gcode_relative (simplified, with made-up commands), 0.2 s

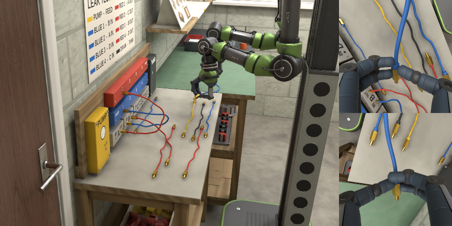R 377 -232 988, 32 13 -94, 80 50 34, 0, tips 0 -9 127, 12 -2 127, -12 13 132. L 384 88 992, 36 -23 -90, -74 53 -43, 4, tips 0 11 127, 12 -10 131, -12 -11 131. Base. Camera 189 1709 1614, 18 -90 -40, -98 -21 2

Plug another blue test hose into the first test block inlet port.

T1 G91 G1 X2.9 Y-1.7 Z2.6 A0.2 B0.3 C2.9 S0.0
T2 G91 G1 X0.3 Y-0.1 Z-0.1 A0.0 B0.0 C0.0 S0.0
